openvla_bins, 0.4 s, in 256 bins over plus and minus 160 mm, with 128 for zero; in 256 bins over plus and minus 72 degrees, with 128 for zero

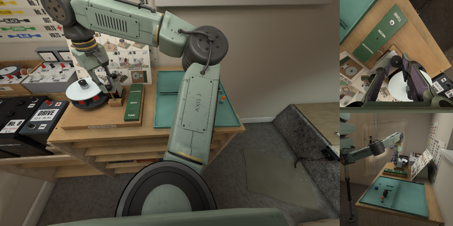R -258 -114 492, 0 62 78, -63 61 -48, 28. Base. Head -3 52. Camera 467, 0 -62 -78

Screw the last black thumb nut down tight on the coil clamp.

130 128 129 128 183 198 37 128 128 128 128 128
